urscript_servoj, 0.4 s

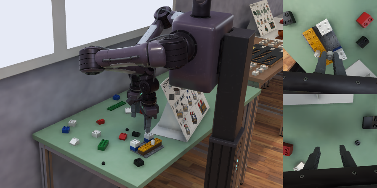R joints 89 28 -125 108 -56 -11 -19, 377 -117 63, 0 0 -100, -10 100 0, 45. L joints 80 18 -116 127 -72 -25 59, 233 58 95, 0 0 -100, 66 -75 0, 15. Torso joints 800. Base. Camera -377 1435 917, 39 -83 -40, -90 -44 4
servoj([1.5602, 0.4955, -2.1832, 1.8868, -0.9751, -0.1931, -0.3327]) # right
rq_move(152) # right
servoj([1.3952, 0.3206, -2.0216, 2.2161, -1.2576, -0.4400, 1.0215]) # left
rq_move(221) # left
set_torso([0.800])
set_base([0.000, 0.000, 0.0000])

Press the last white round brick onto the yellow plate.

servoj([1.5608, 0.4949, -2.1825, 1.8862, -0.9762, -0.1915, -0.3324]) # right
servoj([1.3360, 0.1449, -2.1317, 2.1783, -1.2009, -0.5282, 1.1865]) # left
rq_move(255) # left
set_base([0.000, 0.000, 0.0001])
